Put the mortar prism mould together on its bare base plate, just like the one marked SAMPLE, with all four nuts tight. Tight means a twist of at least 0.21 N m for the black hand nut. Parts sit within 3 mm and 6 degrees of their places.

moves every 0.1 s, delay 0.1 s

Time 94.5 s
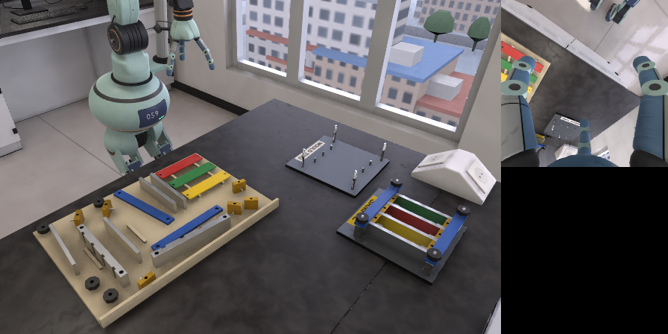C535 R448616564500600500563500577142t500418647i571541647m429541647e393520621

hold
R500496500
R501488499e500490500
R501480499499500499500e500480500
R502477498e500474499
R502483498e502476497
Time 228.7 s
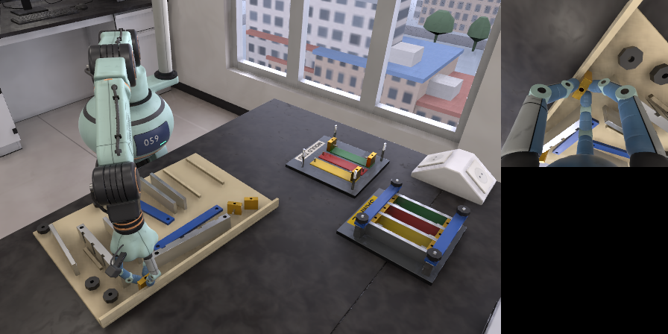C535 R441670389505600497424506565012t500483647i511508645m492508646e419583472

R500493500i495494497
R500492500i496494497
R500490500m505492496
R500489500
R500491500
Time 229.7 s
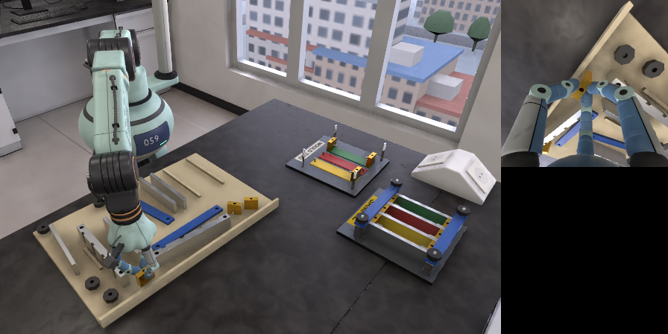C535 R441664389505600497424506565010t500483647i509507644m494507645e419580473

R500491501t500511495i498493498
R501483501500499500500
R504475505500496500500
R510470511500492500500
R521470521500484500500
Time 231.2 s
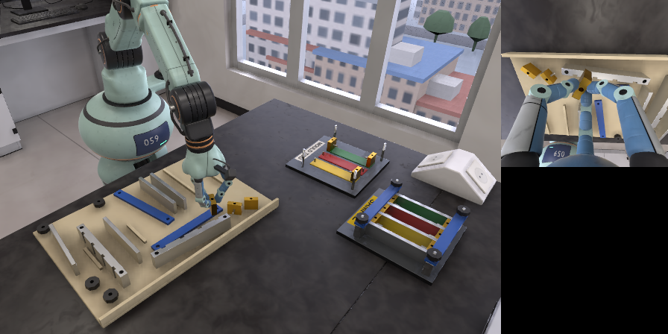C535 R478646428506600502405507470009t500483647i509507644m494507645e435548495

R536499538501471499500
R536499538501472500500
R537499538500472500500
R537500538500471499500
R536500538501471499500
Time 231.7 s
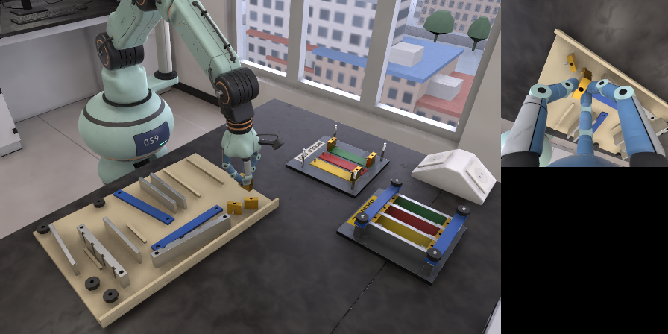C535 R498646449504600506435507425010t500482647i509507644m494507645e445545505

R536499538501471499500
R537499538501471499500
R537500538501471500500
R536500539501471500500
R536500539501472500500
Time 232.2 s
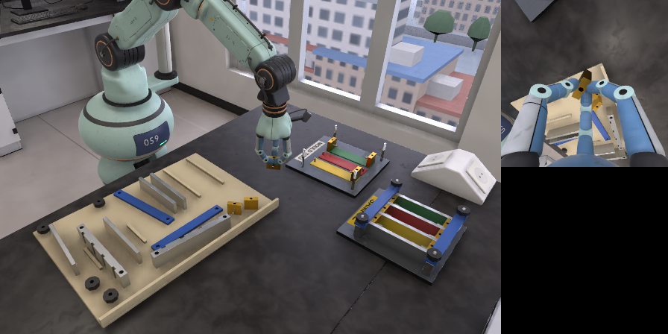C535 R518646470501600508485509402010t500482647i509507644m494507645e456547514

R536500538501472499500t500513494i500493498m501491497
R537500538501471499500
R537499538501471500500
R537500539500471500500
R536503538500472500500
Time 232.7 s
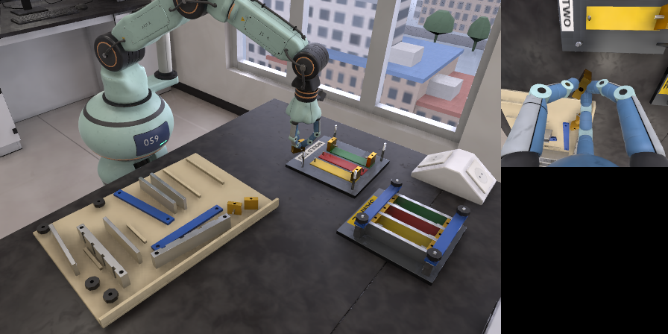C535 R538646491496599509539510408010t500482647i510506644m494507645e468555523

R533509535501474500500
R529517531501477500500
R517527518501487499500
R505534506
R500530499500499499500
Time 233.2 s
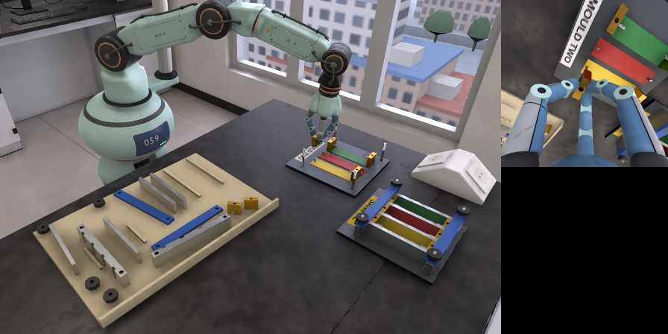C535 R554653508492599508574511433010t500482647i510506644m494507645e479570531

R499521499
R500510500
R500503500500501500500
hold
hold
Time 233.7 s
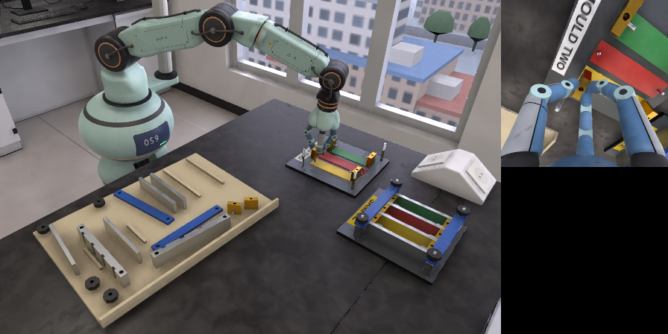C535 R554663508493599508574510434010t500482647i510506644m494507645e480575531

R500501500500501500500
R500502499500502500500
R500503499
R500502500500501500500
R500502500
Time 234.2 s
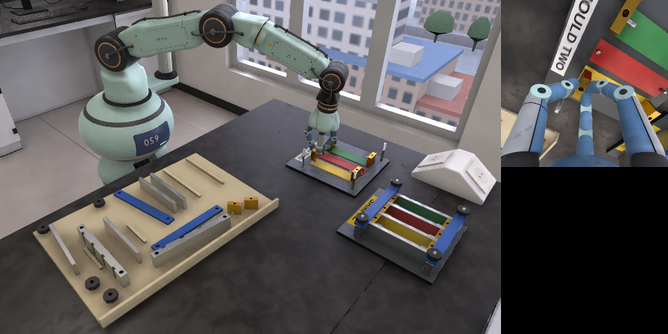C535 R554664507493599508573510432010t500482647i510506644m494507645e481575530

R500502500
R500503500
R500503500
hold
hold
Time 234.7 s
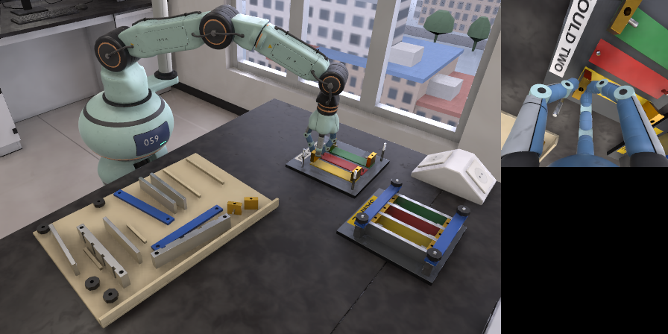C535 R554666507493599508573510432010t500482647i510506644m494507645e481576530

hold
R500502500
R500505500
R500505500
R500503500
hold
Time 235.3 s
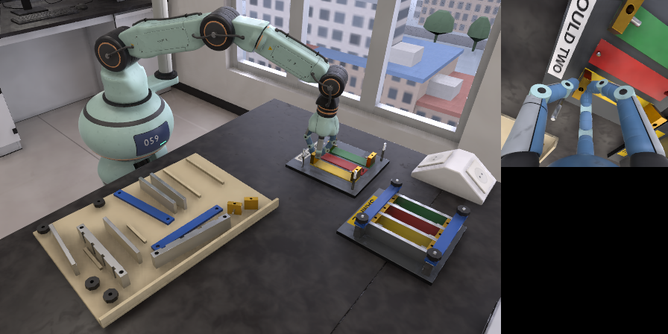C535 R554668507493599508573510432010t500482647i510506644m494507645e481577530

hold
R500501500t500507497i500497499m501496499
Rt500499500i499500500m500499500
Rt500498500i502501500m498501500
Rt500496500i504502500m496502500
Rt500494500i509504501m488505501
Rt500495499i509504502m486505501
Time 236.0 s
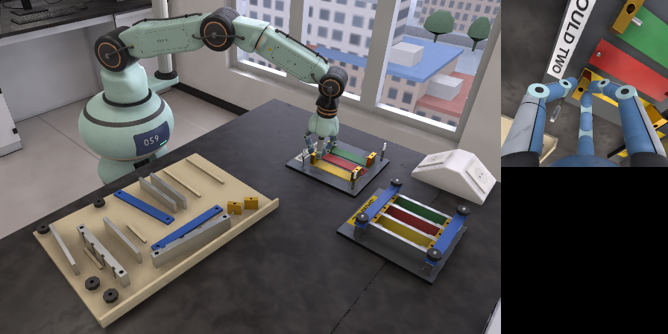C535 R554668507493599508573510432016t500479647i512508644m492509645e481578530

Rt500499499m490503501
R500500500
Rm499500501
hold
Rm500499500
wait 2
R500491500
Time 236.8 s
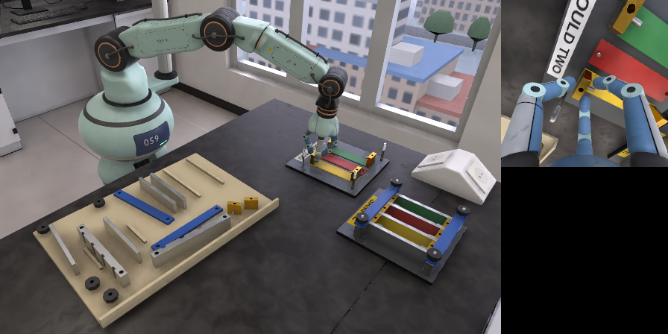C535 R554668507493599508573510432030t500477646i519512646m480511646e481578530

R499481500t500496500i504502500m496502500
R498471498
R494466494t500497500
R482473482500501501500
R469486470500502500500
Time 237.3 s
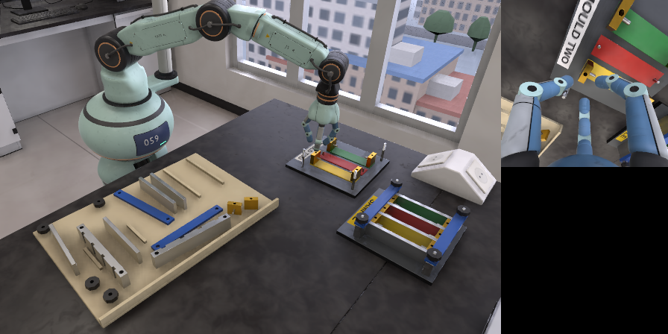C535 R552655505493599508572510432038t500473646i523513646m477513646e479570530

R464495464
R463498463500501500500
R464500464499502500500
R463499463499502500500
R463499463499502500500
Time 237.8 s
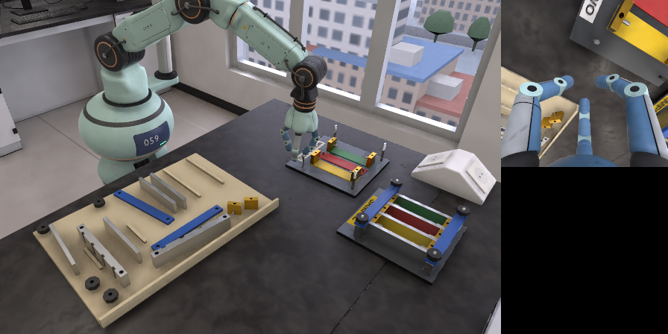C535 R532653486495600507570509429038t500473646i523514646m477513646e468557521

R463500463499502500500
R464500464
R463500463499502500500
R463500463
R463500463499502500500
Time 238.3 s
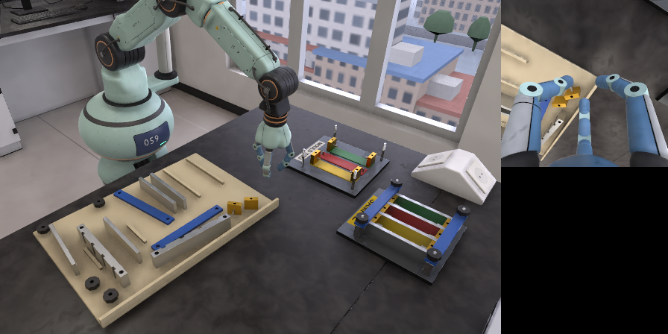C535 R512653466495600507568508427038t500473646i523514646m476513646e457550512

R464499464
R464500464499502500500
R464500464
R463500464499501500500
R463500463499502500500
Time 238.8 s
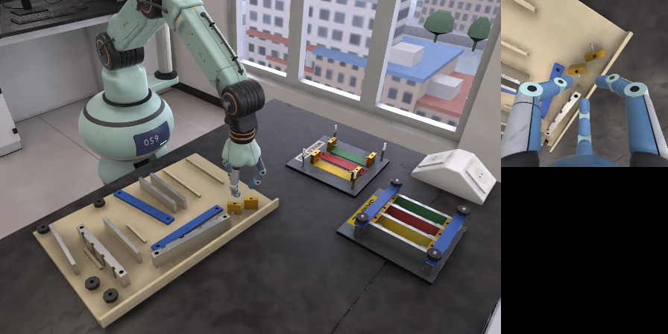C535 R492653446496600506566507425038t500473646i523514646m476513646e447549502

R463501463499502500500
R464505464499502500500
R465509465
R468514468498501500500
R473519473498501500500
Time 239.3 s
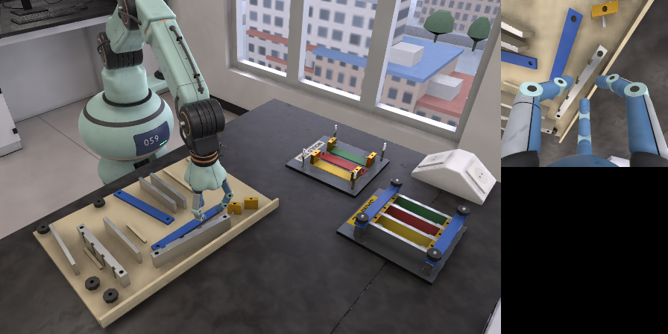C535 R472656426497600505563506423038t500473646i523514646m476513646e437554492

R483519483499501500500
R491517491
R497510497
hold
hold
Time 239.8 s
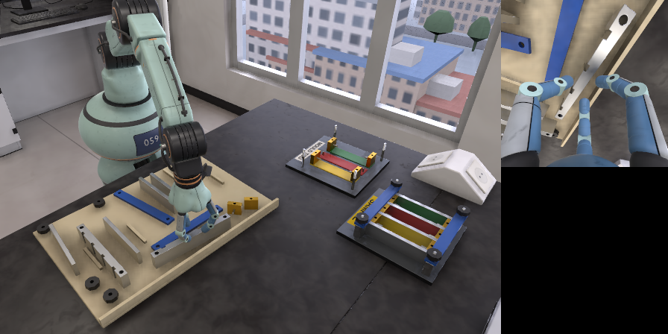C535 R465664419497600504562505422038t500473646i523514646m476513646e434560486

R500505500
R500510500
R500512500
R500511500
R500509500
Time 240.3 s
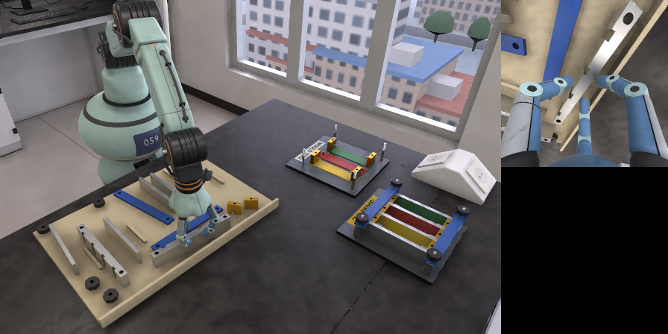C535 R465668419497600504562505422038t500473646i523514646m476513646e435562485

R500507500
R500505500
R500504500
hold
hold
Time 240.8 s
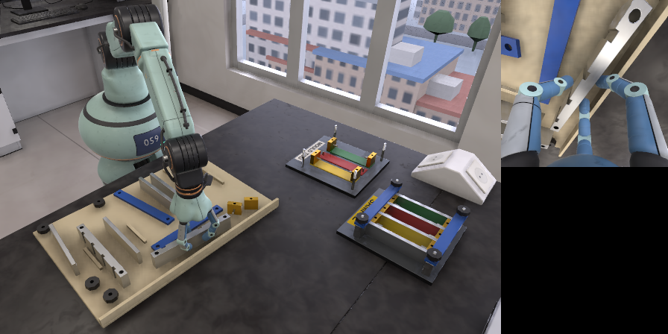C535 R465671419497600504562504422038t500473646i523514646m476513646e435564485

Rt500505500i497498500m504498500
hold
Rt500505500i497498500m504498500
Rt500505500i497498500m504498500
Rt500505500i497498500m504498500
Rt500499500i497498500m504497500
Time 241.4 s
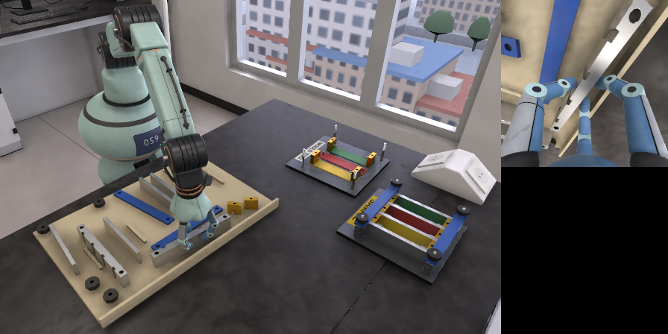C535 R465671419497600504562504422029t500479647i520512646m481511647e435564485

Rt500499500i496498500m500499500
Ri496497500
Ri496497500m499500500
Ri496497500
Ri495497500
Ri495496499
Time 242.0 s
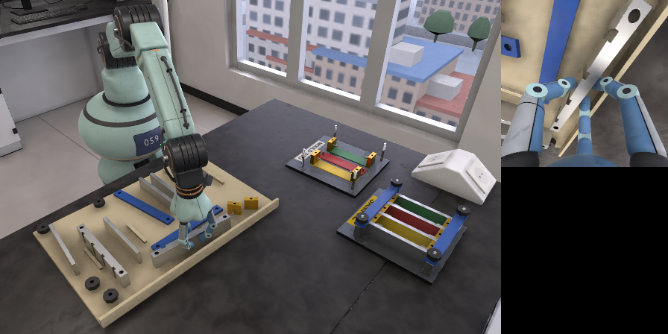C535 R465671419497600504562504422025t500478647i516510647m482511647e435564485

Ri494495499
Ri494495499
Ri494495499
Ri493494498
Ri493493498
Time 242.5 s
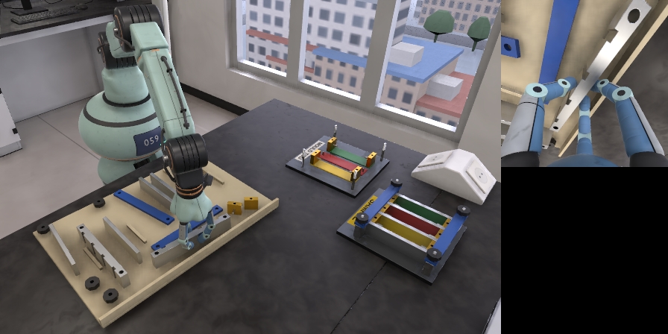C535 R465671419497600504562504422023t500478647i511509649m482511647e435564485

Rt500502499i496495497m502499499
Rt500511496i486489491m512493494
Rt500519491i477483482m522487487
Rt500525487i471479475m526484482
R500498501t500524486i478480479m518485486
R500496501t500525486i479479479m517485487
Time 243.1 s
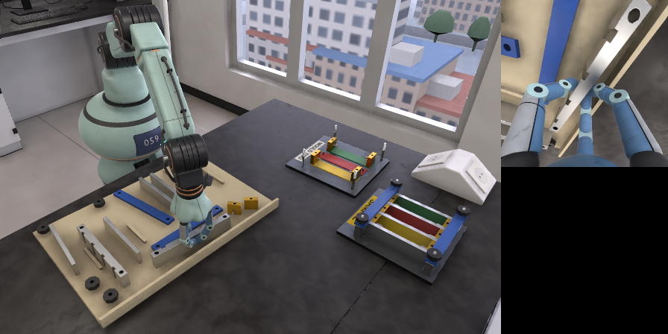C535 R465671419497600504562504422011t500480646i503508645m491508643e435564485

R500495500i480479480m519486485
R500492500t500524487
R500489500
R500487500
R499487500i481478481m519486485
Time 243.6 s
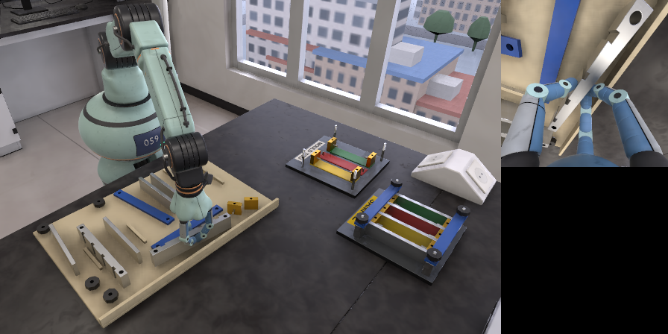C535 R465670419497600504562504422011t500480646i502508645m492508643e435563485

R500484500
R500485500500501501500
hold
hold
Ri482477481
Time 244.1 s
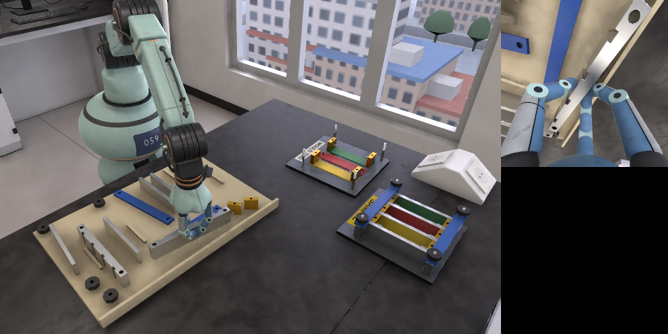C535 R465665419497600503562505421010t500480646i503507646m492508643e435561486

hold
hold
hold
R500488501t499525486i482477481
R500479502500499500500
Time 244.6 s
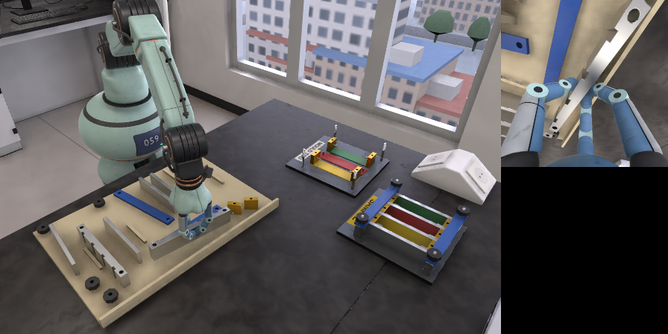C535 R465665419497600503562505421010t500479647i503507646m493507643e435561486

R504470506500495500500
R510467512500490500500i483476481
R518469521500481500500
R525475529501473500500
R529483534501470500500
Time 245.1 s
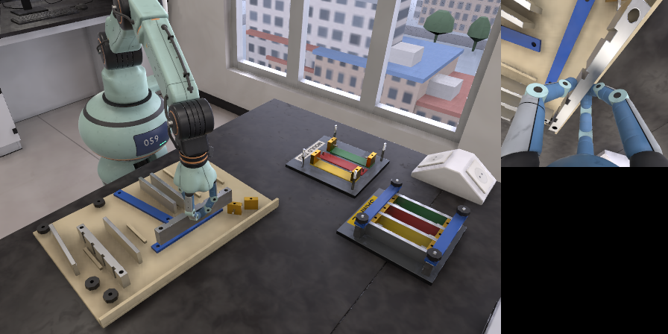C535 R469652424497600502574504433010t500479647i503507646m493507643e435552492

R531488536501468500500t500525487i476481478
R530492536500468500500
R530494535500468500500
R530496535501467501500
R531497535501467501500
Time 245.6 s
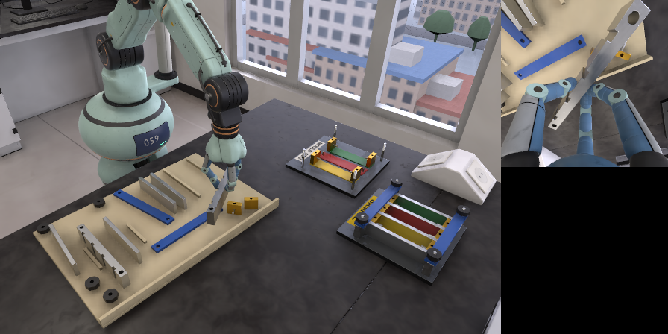C535 R486647443496600500599504487010t500479647i502507645m493507643e442544504

R531497535501468500500
R531496536500468499500
R530496536500468500500
R530497536501468500500
R531497536501467500500
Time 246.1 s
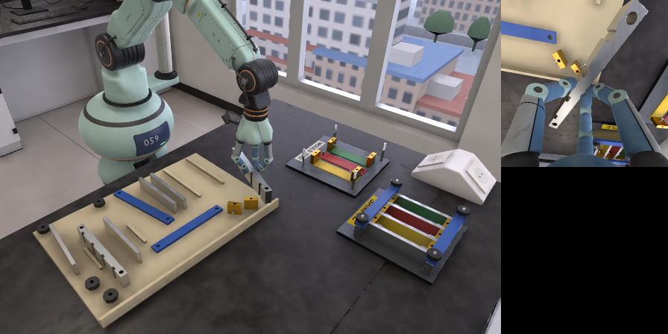C535 R503647462496600498588504548010t500479647i502507645m493507643e450542514

R531496536500467500500
R530496535500468500500
R530496536500468500500
R530496536500467500500
R531496535500467499500
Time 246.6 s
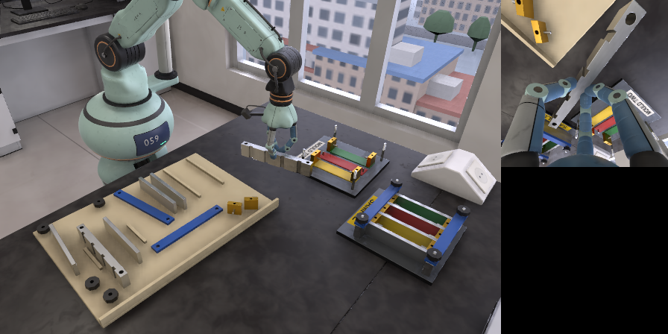C535 R520648482497600497543504590010t500479647i502507645m493507643e458543523

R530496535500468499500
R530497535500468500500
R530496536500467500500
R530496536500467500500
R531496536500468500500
